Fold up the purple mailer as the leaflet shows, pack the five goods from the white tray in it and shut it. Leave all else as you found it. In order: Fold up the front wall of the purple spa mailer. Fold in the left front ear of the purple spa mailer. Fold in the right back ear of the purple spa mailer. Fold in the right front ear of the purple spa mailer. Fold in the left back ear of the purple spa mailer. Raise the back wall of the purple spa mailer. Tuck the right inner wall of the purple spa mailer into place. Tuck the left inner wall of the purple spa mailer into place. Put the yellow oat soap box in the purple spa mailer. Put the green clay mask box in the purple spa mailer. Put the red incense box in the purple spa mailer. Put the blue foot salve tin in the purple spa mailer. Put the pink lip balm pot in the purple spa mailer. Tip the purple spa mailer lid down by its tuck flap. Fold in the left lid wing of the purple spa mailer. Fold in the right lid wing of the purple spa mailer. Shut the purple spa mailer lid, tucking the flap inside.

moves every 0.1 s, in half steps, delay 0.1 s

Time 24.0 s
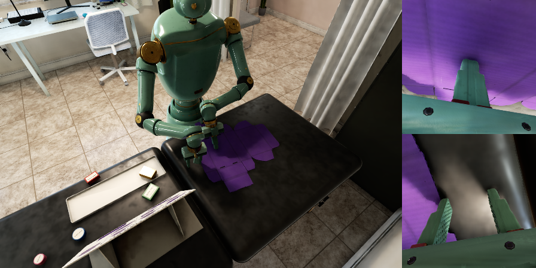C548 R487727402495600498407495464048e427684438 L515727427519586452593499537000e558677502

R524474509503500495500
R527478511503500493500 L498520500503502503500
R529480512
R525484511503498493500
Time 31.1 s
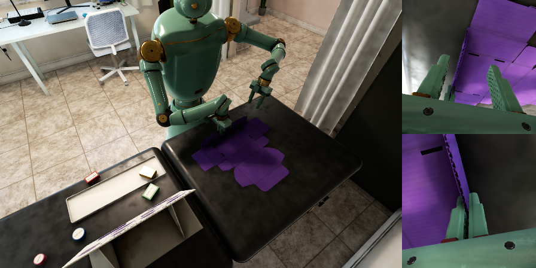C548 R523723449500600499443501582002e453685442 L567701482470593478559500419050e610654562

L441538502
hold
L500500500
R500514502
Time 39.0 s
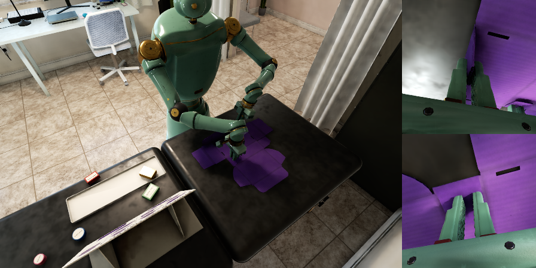C548 R537727411500600501449499586013e470673439 L545721463469593479555500417008e597672538

hold
hold
R500458500500500500538 L498506500
R498416502 L498510500
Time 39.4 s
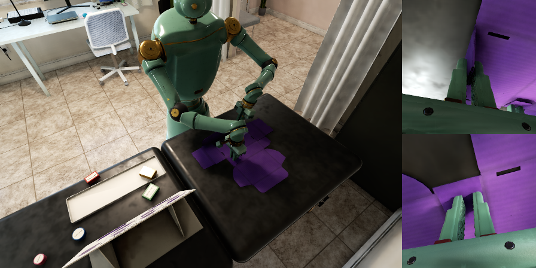C548 R537726411500600501449499586014e470673439 L546721463469593479555500417008e597672538

R491404508502500498500
R477412517503500495500
R447448540508498490500
R419484562513496483500
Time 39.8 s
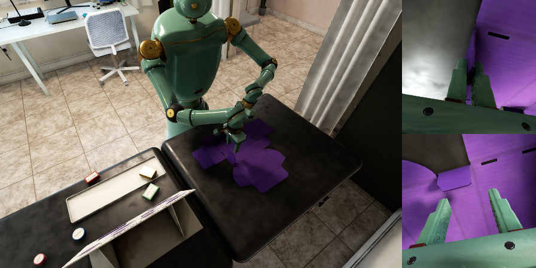C548 R533707414504600501449501586050e466671435 L546721463469593479555499417008e597672538

R405500573514496481500
R402502576514496481500
R402504576516496480500e373540529
R406506575516496480500e379538546
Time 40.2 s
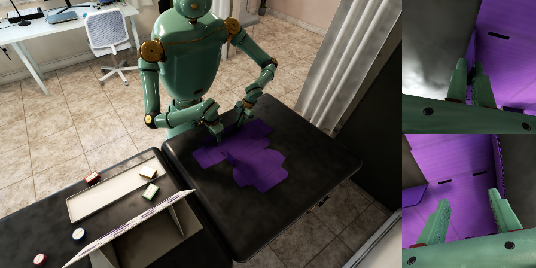C548 R512707430519598511447501585050e440680435 L546721463468592478555500417008e597672539

R415518569515496483500e390536560
R428532556511496485500e409534573
R461556529507498492500e452536572
R496568501e500536555
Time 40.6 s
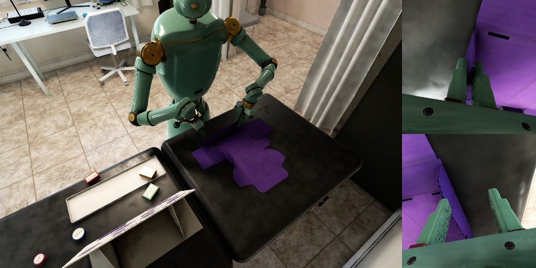C548 R495712443531593519445501584050e416689448 L546721463468592478555499417008e597672539

R529552473e537524521
R554522458e561508489
R569506479500500500500e571504487
R574502513e569508497
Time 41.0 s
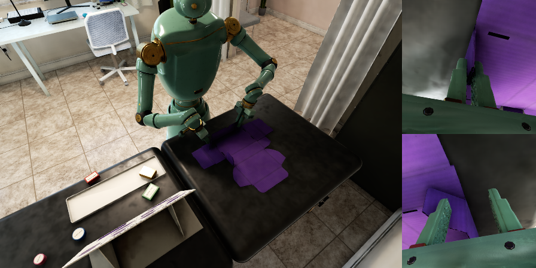C548 R504721437531593521445500583050e422694453 L546721463468592478556499417008e597672539

R570500532e561510507
R557500537e550510512
R532498524
R510498508
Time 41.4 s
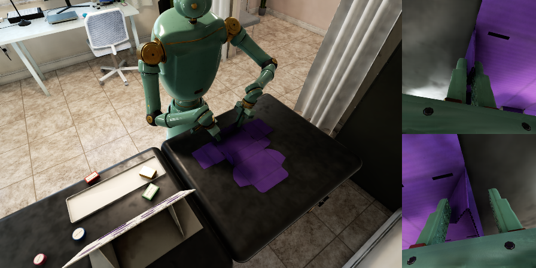C548 R517721444531593521445500583051e435696454 L546721463468592478556499417008e597672539

hold
R500500500
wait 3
R500502500
hold
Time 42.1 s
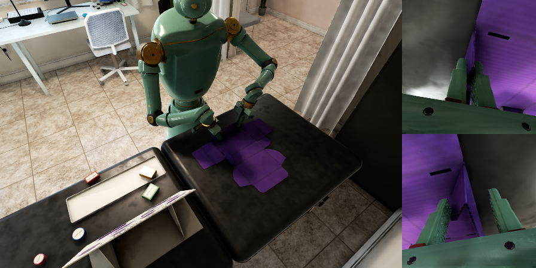C548 R517721444531593520445500584051e436696455 L546721463468592478556499417008e597672539

hold
hold
R500500498500500500460 L500510500502502500506
R500498498500500500460
R500498500500500500468
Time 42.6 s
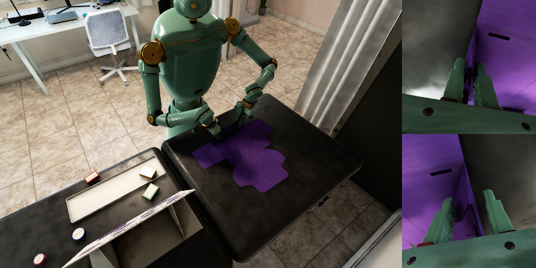C548 R518721444531593520445500584023e436696455 L546722463468593479555500417014e597672539

hold
hold
L498492500
R500506500502500502497 L498460500
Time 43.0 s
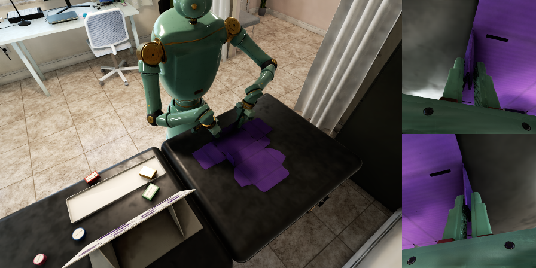C548 R518721444532593520445500584008e436696455 L546722463468593479555500416014e597672538

R500512500 L504426499
L529426492505500493500
L558444484511500483500
L585474478517500476500
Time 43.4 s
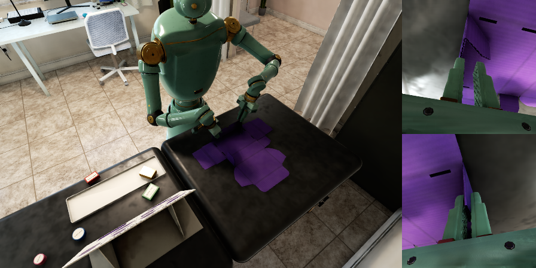C548 R518721444531593520446500584007e436696455 L550708462472594481555500416014e601665535

L609496473520502471500
L617508471522502469500
L612518468520502469500
L598540463513502477500
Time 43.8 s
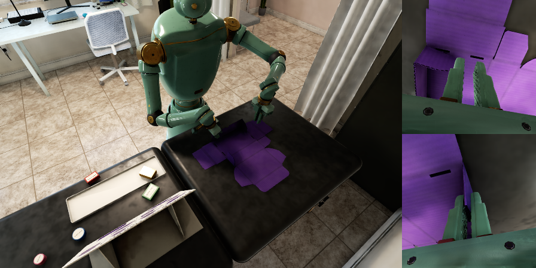C548 R518721444531593521446500584007e436696455 L573708456493600497554501416014e602655527

L579562460507500484500
L562576464504500491500
L541576471
L521564483
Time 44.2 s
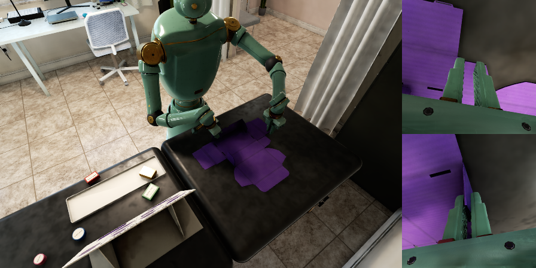C548 R518721444531593521446500584007e436696455 L589722448502600504554502416014e596658518

L507548494
L500524498
L500508500
hold
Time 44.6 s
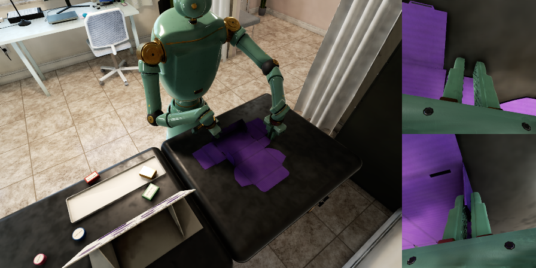C548 R518721444531593520446500584007e436696455 L591729446503600503554501416014e592662516

hold
R498512500 L492508500500496500500
R498514500 L484508499500494500500
L478506494
L475504489
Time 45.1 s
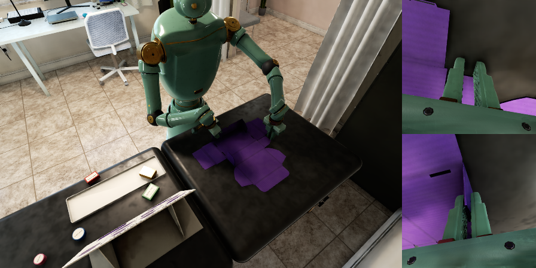C548 R518721444532593520446500584007e436696455 L590729446504600502556500417014e592662516

L477494489
R500514502 L475484489
L471476488
R503514503498498500500 L466472485
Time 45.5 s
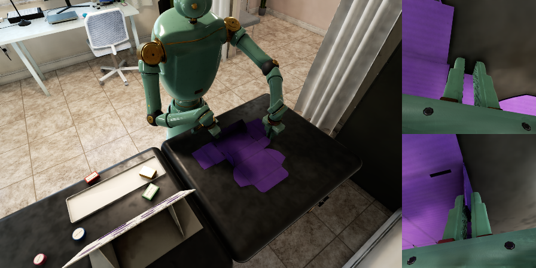C548 R517721444531593521446499584007e436696454 L589728445505600503556500417013e592661515

L463470481497500507500
L457474479496500509500
L447482472496500511500
L438492466496500511500
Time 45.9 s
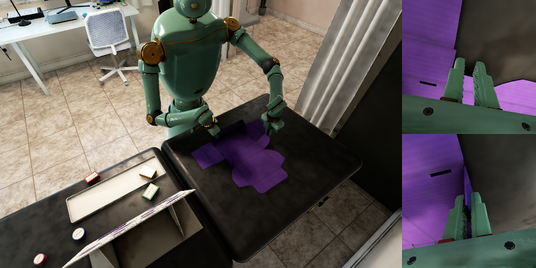C548 R517721443532593520447500585007e435696455 L585720443505600502556499417013e592658513

L443506465
L452510467
L457524470
L462536475
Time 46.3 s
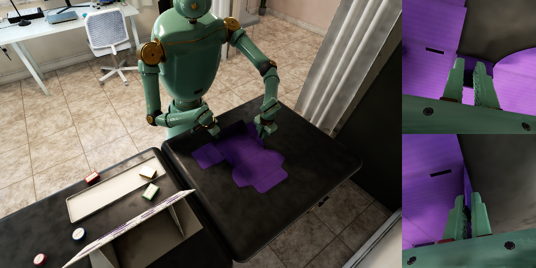C548 R517721443532593520447500585007e436696455 L573720435500600501556501417014e585659506

L474542483
L486538491
L495526497
L498514498
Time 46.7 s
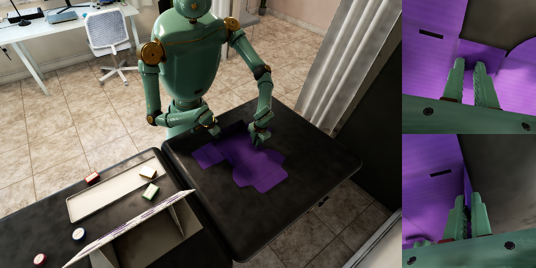C548 R517721443532593520447500585007e436696455 L567727431500600501556501417014e578662502

hold
hold
R505514503500496502540
R509514502501496504540 L498516498
R527506490494498511540
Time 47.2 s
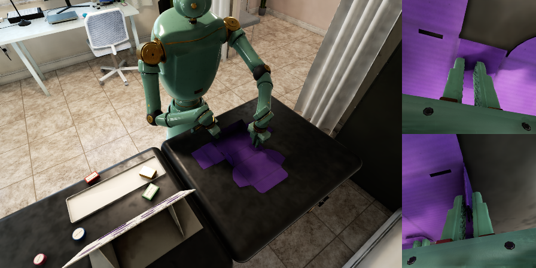C548 R517722444532593520446500584026e436696455 L567727431500600500556500417014e578662502

R543500483488500519528 L500516500
R558504496489500517500
R565510517e568494512
R565514527e558500524
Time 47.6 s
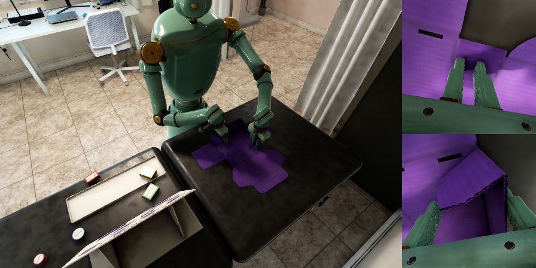C548 R526723443522597515445499584076e447693452 L567727431500600500556500417014e578662502

R558516524e547498521
R539526512e528500516
R519534502
R505524497
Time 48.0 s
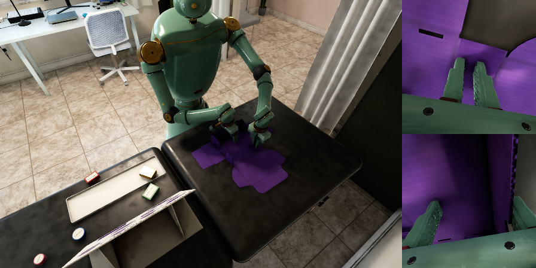C548 R537727448521597514445499584076e458693456 L567727431500600500556500417014e578662501

hold
hold
R502518498 L496486501502500502540
L496454501502500502540
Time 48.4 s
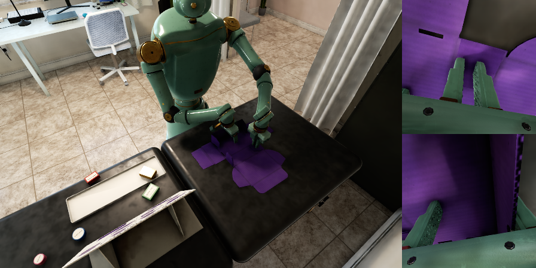C548 R538728448522597512446502584075e458693457 L567727431500600500556500417014e577662501

R500518500 L502432500500500500535
L506430501
L531442503500504500500
L554458505500508500500
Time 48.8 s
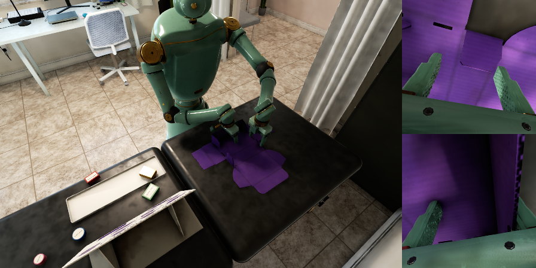C548 R538728447523597512446502584075e458693457 L567715431500600500556500417070e582657502

L542478503
L515494501
hold
hold
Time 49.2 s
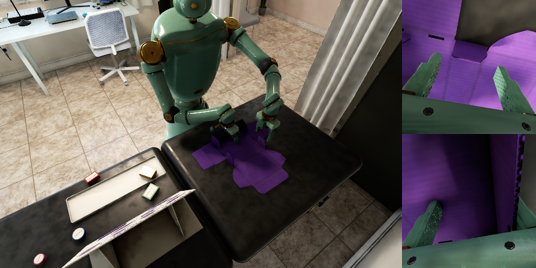C548 R538728447523597512446503584075e458693457 L574709432500600500553500415070e586654504

hold
hold
L503502497
hold
hold
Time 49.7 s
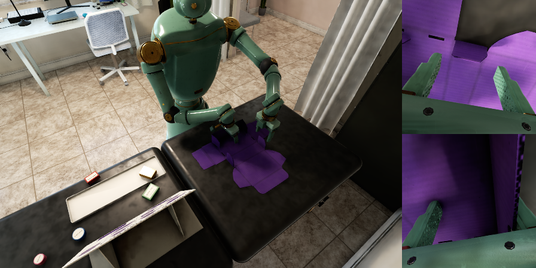C548 R538728447523597512446503584075e458693457 L574709432500600500553500415070e586654504

hold
L503514497
L505526495
L503540495
